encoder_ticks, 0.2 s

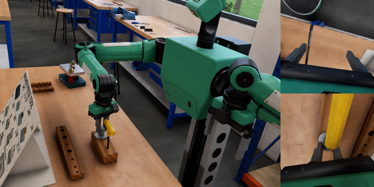R joints 83 27 -88 111 -97 91 -20, 495 -45 965, 0 0 -100, 97 24 0, 24. L joints 122 90 -89 132 -67 114 -133, 333 419 1171, 0 0 -100, 0 100 0, 110. Torso joints 655. Base. Camera 893 802 1592, -50 -75 -43, -85 51 11
2993,2353,1043,3313,950,3082,1821,24,3438,3072,1031,3551,1289,3342,535,110,655,0,0,2048

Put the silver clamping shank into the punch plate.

3008,2355,1056,3319,969,3097,1825,0,3439,3073,1031,3552,1290,3342,536,110,655,0,0,2048
